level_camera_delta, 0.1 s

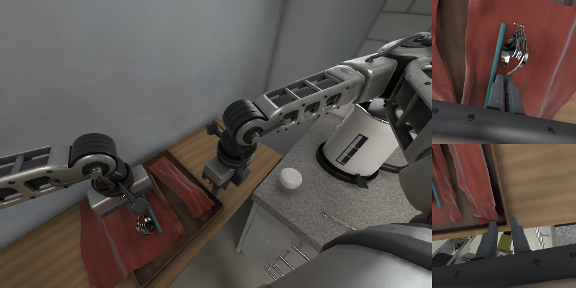R 11 371 210, -18 98 -3, 70 15 70, 22. L -202 413 177, 0 100 0, -78 0 -62, 5. Base. Head -22 45. Camera 449, 0 71 71, 100 0 0

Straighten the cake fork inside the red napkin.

R500500500 L500503501500499500496 B500500500 E500500
